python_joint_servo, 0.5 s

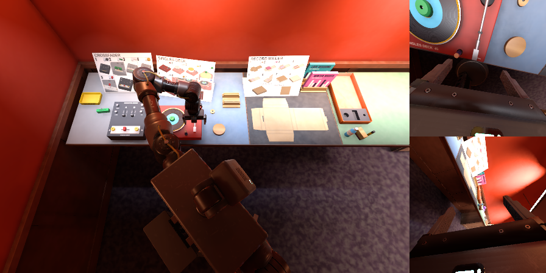R joints -22 44 -80 118 62 18 98, 222 -175 155, 91 41 -6, 6 2 100, 110. L joints 82 76 -99 129 -78 -13 11, 334 446 207, 1 0 -100, 76 -65 0, 110. Torso joints 933. Base. Camera 17 -36 1273, 26 32 -91, 76 -65 -1
right.servo_j([-0.386, 0.761, -1.399, 2.063, 1.081, 0.321, 1.712])
right.gripper.move(0.110)
left.servo_j([1.423, 1.331, -1.726, 2.244, -1.354, -0.218, 0.187])
left.gripper.move(0.110)
torso.move(0.933)
base.move(0.000, 0.000, 0.000)

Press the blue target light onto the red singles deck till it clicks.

finish()
